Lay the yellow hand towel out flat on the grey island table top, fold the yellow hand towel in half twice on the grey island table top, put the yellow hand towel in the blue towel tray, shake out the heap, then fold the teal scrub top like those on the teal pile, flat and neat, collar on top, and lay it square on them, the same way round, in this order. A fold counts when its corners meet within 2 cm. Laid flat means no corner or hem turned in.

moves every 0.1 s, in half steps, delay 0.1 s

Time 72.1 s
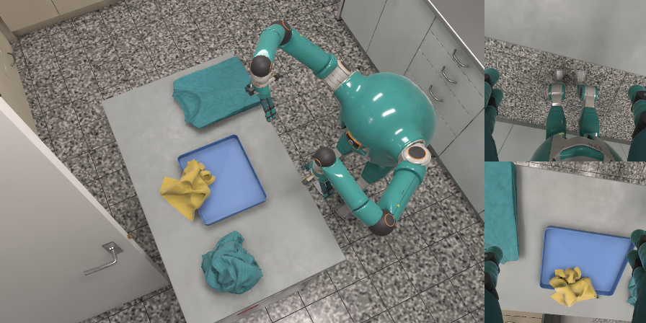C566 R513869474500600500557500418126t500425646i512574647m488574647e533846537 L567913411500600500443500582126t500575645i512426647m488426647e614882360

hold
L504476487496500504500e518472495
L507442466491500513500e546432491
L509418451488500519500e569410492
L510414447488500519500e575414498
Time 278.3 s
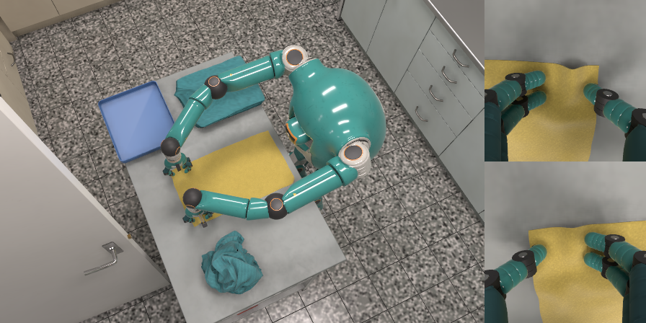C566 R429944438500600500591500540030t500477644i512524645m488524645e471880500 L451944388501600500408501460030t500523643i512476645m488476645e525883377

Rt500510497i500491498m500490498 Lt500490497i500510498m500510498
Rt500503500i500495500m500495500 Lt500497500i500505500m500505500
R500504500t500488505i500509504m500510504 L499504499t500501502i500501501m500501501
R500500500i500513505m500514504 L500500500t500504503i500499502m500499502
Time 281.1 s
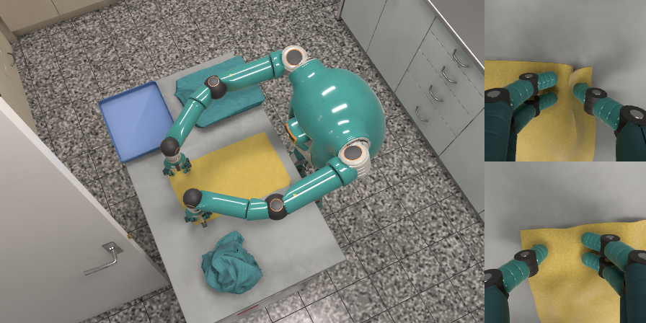C566 R428944438500600500592500540033t500475646i512524647m488525647e471879500 L451944387500600500408500460015t500517645i512484646m488485646e525883377

Rt500514495i500488497m500488497
R500508500t500515494i500487496m500487496
R500508500t500497501i500502501m500502501
R500506500t500499502i500501501m500500501
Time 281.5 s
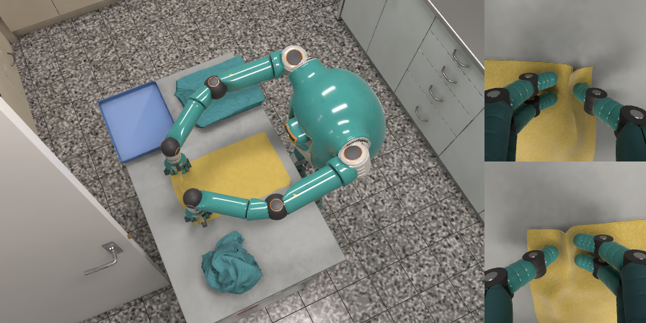C566 R429945438500600500592500540007t500489641i512513643m488513644e471880500 L451944387500600500408500460015t500517645i512484646m488485646e525883377

R500506500t500500501i500501501m500500501
R500510500t500501501i500501501m500500501
Rt500499501m500501501
Ri500502502
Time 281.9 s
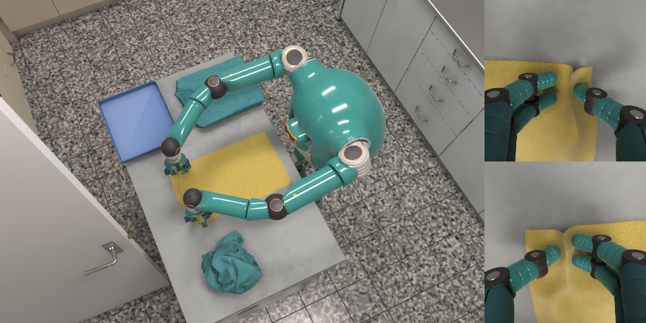C566 R429944438500600500592501540011t500486643i512514645m488514645e471880500 L451944387500600500408500460015t500517645i512484646m488485646e525883377

Rt500497502
Rt500496502i500503502m500503502
hold
Rt500503500i500498500m500498500
R500510500t500509497i500494498m500494498
Rt500510496i500492498m500492498
Rt500506498i500495499m500494499
R499506501t500501501i500499501m500499501 L499502499
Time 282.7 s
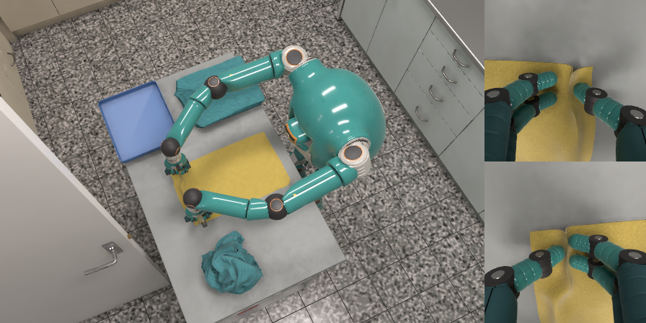C566 R429945438500600500592500540001t500492642i512510643m488510643e471880500 L451944387500600500408500460015t500517645i512484646m488485646e525883377

Rt500499502i500501502m500502502
Rt500498502
Rt500497502
Rt500500501i500499500m500500501 Lt500498499i500502500m500502500
Rt500506498i500495499m500496499 L499504499t500492497i500506498m500506498
R500506500t500510495i500491497m500492497 L499506499t500487495i500510497m500510497
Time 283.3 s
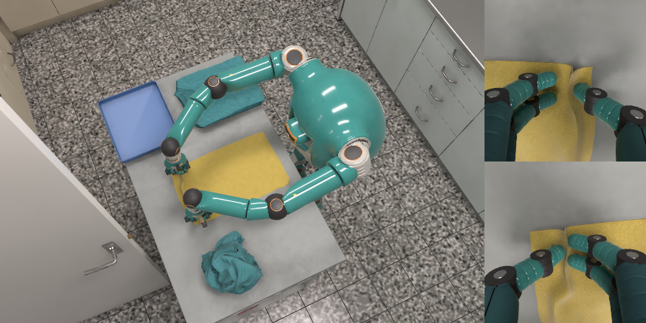C566 R429944438499600500592501540001t500492643i512510645m488509645e471880500 L451944387500600500408500460014t500516645i512485646m488485646e525883377

Rt500510495m500492497 L499506501t500486494i500510496m500510496
L499504501t500490496i500508498m500508498
L500504500i500507498m500507498
Rt500509496 L500506500
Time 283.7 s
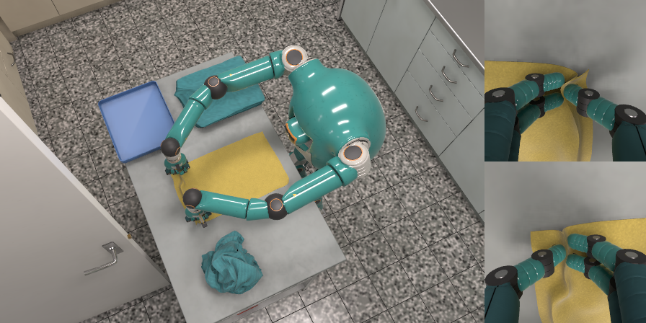C566 R429944438500600500592501540000t500493643i512510644m488508644e471880500 L451944387500600500408500460000t500507642i512492644m488492644e525883377

Lt500492497m500507498
Ri500492498
R499508501m500494498 Li500506498
Rt500510495i500491497m500493497 Lt500492497
hold
R500506500 Lt500491496m500508497
Li500507497
L501508499
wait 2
R500500500 L501502499
R500496500 L501496499
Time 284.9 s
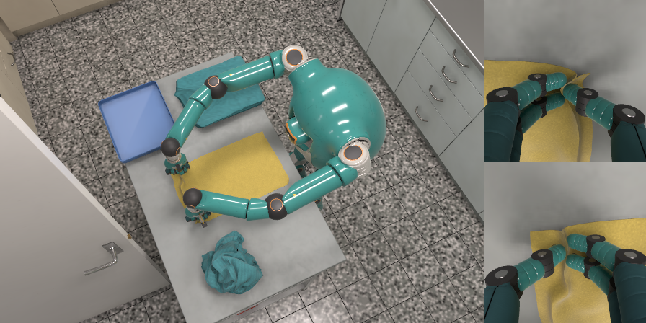C566 R429944438499600500592501540000t500493643i512509645m488507645e471880500 L451944388500600500408500460000t500506642i512493644m488493644e525883377

R500490500 L501492499
R503486500 L503488500
R503486500m500493497 L503486500
R501488501t500510496i500492497 L503488500t500491496
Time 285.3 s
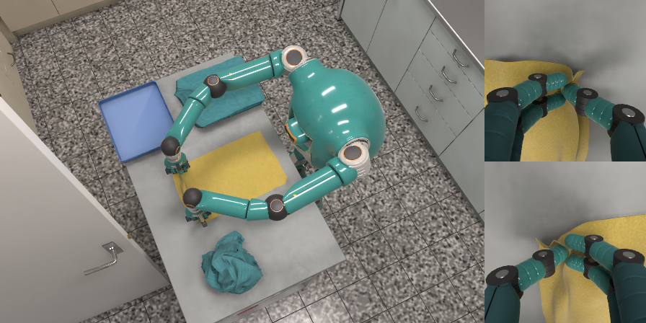C566 R429942438500600500592501540000t500494643i512508644m488507644e471878500 L451942387500600500408500460000t500506642i512494644m488494644e525882376

R503486503 L503486500
R504484501m500492497 L503484503i500507498
R504482501t500510495 L503482503
R504482501i500491497 L504482501t500491496m500508497
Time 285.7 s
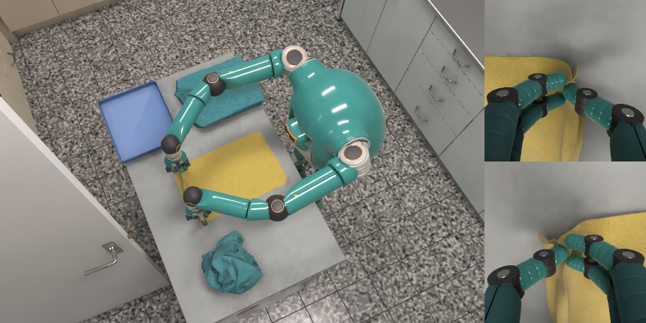C566 R430938439500600500592500540000t500494643i512508645m488507645e470876502 L452938388500600500408500460000t500506643i512494645m488493644e526880375

R503482503 L504482501
R503484503m500491497 L504484501i500508497
R501490501 L503490500t500490496
Rt500511495i500491496 Lt500490495
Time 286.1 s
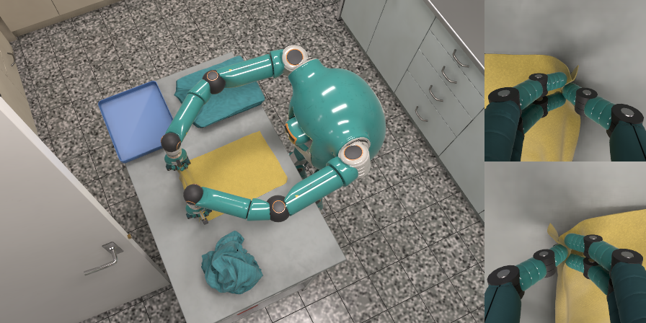C566 R430935439500600500592500540000t500494643i512507645m488507645e470875503 L453935388500600500408500460000t500506643i512494645m488494645e526878374

Lm500509497
Rm500491496 Lt500490495i500509496
hold
Lt500489495m500509496
hold
R500504500
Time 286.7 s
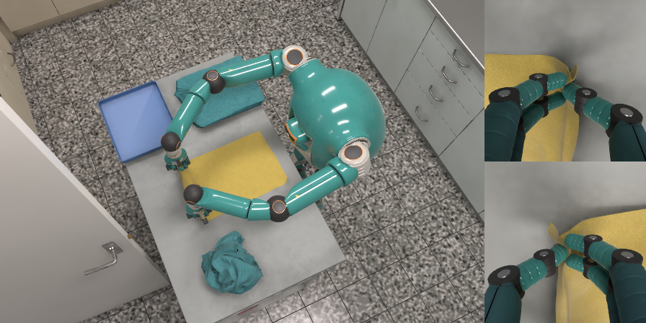C566 R430935439500600500592500540000t500494643i512507645m488507645e470875503 L453935388500600500408500460000t500506643i512494645m488494645e526878374

Lm500510496
hold
hold
R510482504499500504500 L507482504499500504500
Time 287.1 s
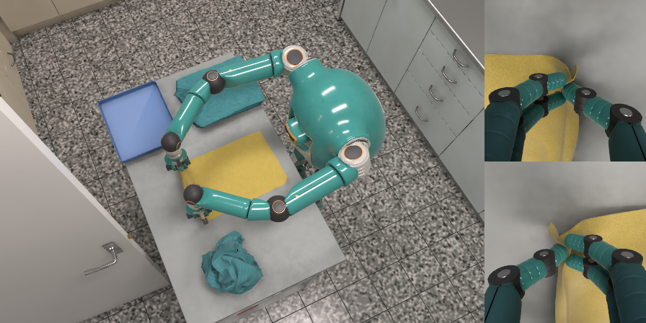C566 R430935439500600500592500540000t500494643i512507645m488507645e470875503 L453935388500600500408500460000t500506643i512494645m488494646e526878374

R519464509496500510500 L516466509496500510500
R523454510495500512500 L523456510495500512500
R522458509495500509500 L525460512495500512500
R519458509496500510500 L522460509495500512500
